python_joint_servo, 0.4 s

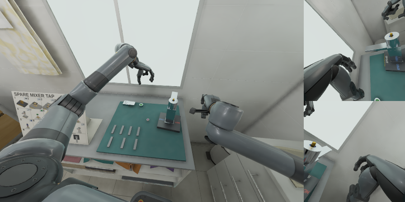R joints 40 65 -53 136 13 -83 83, 550 -145 218, 34 -3 -94, 93 -10 34, 26, tips 17 17 108, 27 75 109, 6 43 75, -13 40 67. L joints 55 51 -28 86 78 -78 -14, 679 209 254, 1 0 -100, -67 74 0, 64, tips 17 -7 123, 27 -86 124, 6 -87 125, -13 -40 67. Torso joints 646. Base. Head 15 43. Camera 131 22 607, 71 19 -68, 26 -97 0
right.servo_j([0.702, 1.135, -0.927, 2.379, 0.231, -1.454, 1.450])
right.gripper.move(0.026)
right.move_thumb(0.017, 0.017, 0.108)
right.move_index(0.027, 0.075, 0.109)
right.move_middle(0.006, 0.043, 0.075)
right.move_ring(-0.013, 0.040, 0.067)
left.servo_j([0.958, 0.884, -0.486, 1.507, 1.365, -1.368, -0.244])
left.gripper.move(0.064)
left.move_thumb(0.017, -0.007, 0.123)
left.move_index(0.027, -0.086, 0.124)
left.move_middle(0.006, -0.087, 0.125)
left.move_ring(-0.013, -0.040, 0.067)
torso.move(0.646)
base.move(0.000, 0.000, 0.000)
head.move(0.258, 0.743)

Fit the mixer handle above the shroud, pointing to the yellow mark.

right.servo_j([0.703, 1.134, -0.928, 2.378, 0.231, -1.455, 1.450])
right.gripper.move(0.025)
right.move_thumb(0.017, 0.018, 0.108)
right.move_index(0.027, 0.076, 0.109)
right.move_middle(0.006, 0.044, 0.074)
left.servo_j([0.754, 1.048, -0.397, 1.597, 1.233, -1.274, 0.019])
left.move_thumb(0.017, -0.006, 0.123)
